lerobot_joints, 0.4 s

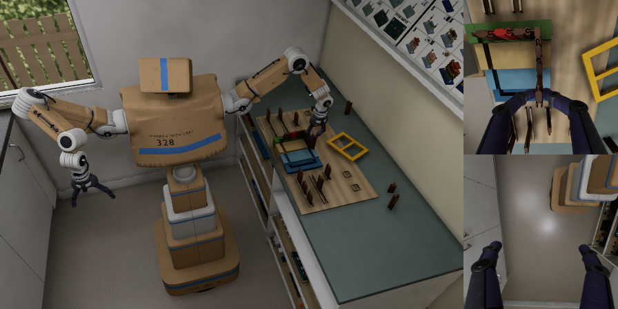R joints -8 133 17 136 -60 31 65, 255 -380 269, 0 0 -100, 0 100 0, 126, tips 0 -74 146, 0 74 147. L joints 2 130 -84 99 -7 31 0, 47 678 150, 0 -2 -100, 1 100 -2, 6, tips 0 8 145, 0 -14 146. Torso joints 586. Base. Camera 1193 -68 1390, -67 18 -72, 27 96 -1
{"right_j1.pos": -8.5, "right_j2.pos": 132.6, "right_j3.pos": 17.5, "right_j4.pos": 136.1, "right_j5.pos": -59.7, "right_j6.pos": 31.0, "right_j7.pos": 64.9, "right_grip.pos": 100, "right_thumb_x.pos": 0.0, "right_thumb_y.pos": -74.4, "right_thumb_z.pos": 146.1, "right_index_x.pos": 0.0, "right_index_y.pos": 73.6, "right_index_z.pos": 146.7, "left_j1.pos": 1.9, "left_j2.pos": 129.5, "left_j3.pos": -84.2, "left_j4.pos": 99.4, "left_j5.pos": -6.7, "left_j6.pos": 31.3, "left_j7.pos": -0.2, "left_grip.pos": 4, "left_thumb_x.pos": 0.0, "left_thumb_y.pos": 8.4, "left_thumb_z.pos": 145.3, "left_index_x.pos": 0.0, "left_index_y.pos": -13.7, "left_index_z.pos": 145.7, "t1.pos": 585.8, "forward.pos": 0.0, "left.pos": 0.0, "turn_left.pos": 0.0}

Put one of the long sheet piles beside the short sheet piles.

{"right_j1.pos": -8.5, "right_j2.pos": 132.6, "right_j3.pos": 17.5, "right_j4.pos": 136.1, "right_j5.pos": -59.7, "right_j6.pos": 31.0, "right_j7.pos": 64.9, "right_grip.pos": 100, "right_thumb_x.pos": 0.0, "right_thumb_y.pos": -74.4, "right_thumb_z.pos": 146.1, "right_index_x.pos": 0.0, "right_index_y.pos": 73.6, "right_index_z.pos": 146.8, "left_j1.pos": 1.9, "left_j2.pos": 127.9, "left_j3.pos": -84.3, "left_j4.pos": 99.1, "left_j5.pos": -6.6, "left_j6.pos": 29.9, "left_j7.pos": -0.2, "left_grip.pos": 0, "left_thumb_x.pos": 0.0, "left_thumb_y.pos": -11.0, "left_thumb_z.pos": 134.7, "left_index_x.pos": 0.0, "left_index_y.pos": 15.1, "left_index_z.pos": 129.9, "t1.pos": 585.8, "forward.pos": 0.1, "left.pos": 0.0, "turn_left.pos": 0.0}
